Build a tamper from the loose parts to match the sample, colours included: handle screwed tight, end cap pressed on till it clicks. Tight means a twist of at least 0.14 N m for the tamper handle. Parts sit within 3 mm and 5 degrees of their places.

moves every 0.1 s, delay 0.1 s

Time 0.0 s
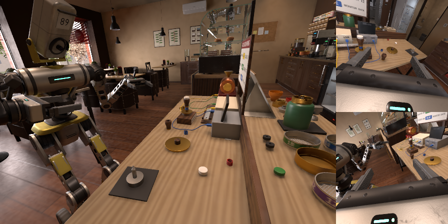C521 R411533377549514586585514449110e328567348 L458545485558514420420495441110e369582537

hold
B505500497
B518500491
B534500484
B546499478
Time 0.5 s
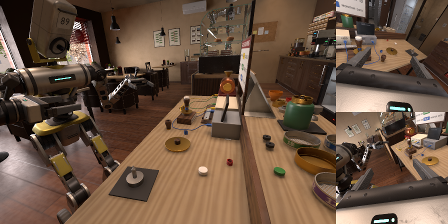C521 R413533373550514585584513448110e329567346 L462545481557514419419495442110e373582535

B551499475
L500500499 B548499476
B538499481
B523499488
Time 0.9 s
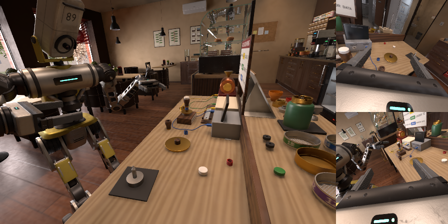C521 R426534354557514581580514442110e340567333 L483545457550514415414495449110e399582517

hold
hold
hold
hold
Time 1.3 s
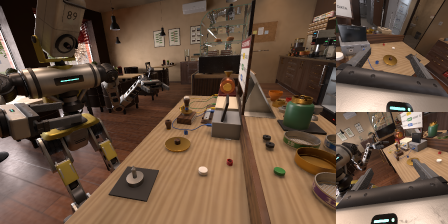C521 R426533352557514581580514441110e340567332 L484545455550514414414495449110e401582515

hold
hold
R499497505497502503500 L510505508502498504460
R498494511494503507500 L520512517505496508460
R498492515491505510500 L525517524507494511460
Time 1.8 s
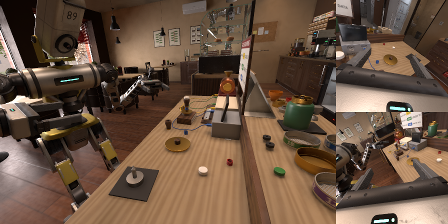C521 R426533353558516580579514440110e340567331 L486546456551516415415494448096e402581517

R498491515489506512500 L527520527508492513480
R497491514489507512500 L526522529508490513500
R497492512489507512500 L524522531508490513500
R497493511488507512500 L522521531508490514500
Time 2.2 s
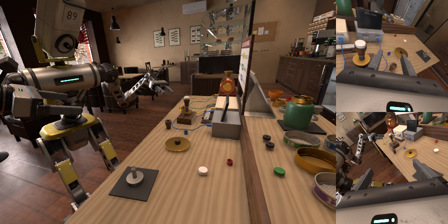C521 R425529360560540569569518430110e340555323 L499556469556538426425485436050e411573526

R497494511488508512500 L520521531508489514500
R497494511489509512500 L518520533508489512500
R497493510489508512500 L516519534508489512500
R497493510489508511500 L515519534509488512500
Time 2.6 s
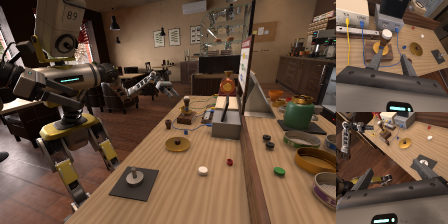C521 R424526365558560555557518420110e344545319 L507563481557555439437481425050e415568531

R497492511488509511500 L515518535509488512500
R496492511488509511500 L513516536508488511500
R496491511488509510500 L513515538508487510500
R496491512489509510500e522459503 L512514539509487510500
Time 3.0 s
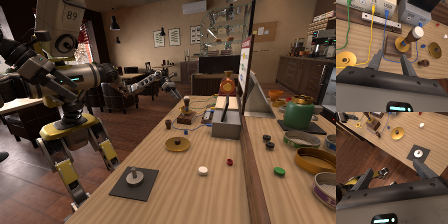C521 R423523370551579533541511410110e358528317 L515572498555573460458483411050e421560536

R496490513489509510500e517451505 L511513539509487510500
R495490513490508508500e513454507 L512512540509486509500
R496491511492506506500e509462508 L512512541509486509500
R498494506496504503500e504478505 L511514540509487508500
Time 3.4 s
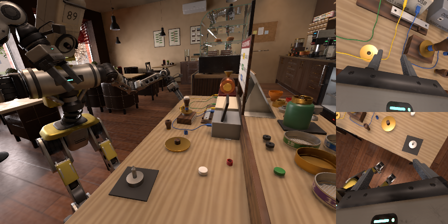C521 R421519375543589515529502404110e363512319 L520577514550584479476490403050e426555538

L509517535508489507500
L505518521505493504500
L501516508502497501500
L499510502
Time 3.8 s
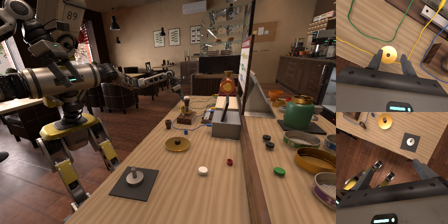C521 R421517376541591511526500403110e364507320 L525585528543590497493500400050e431551539

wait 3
L500500500
hold
hold
L500508501
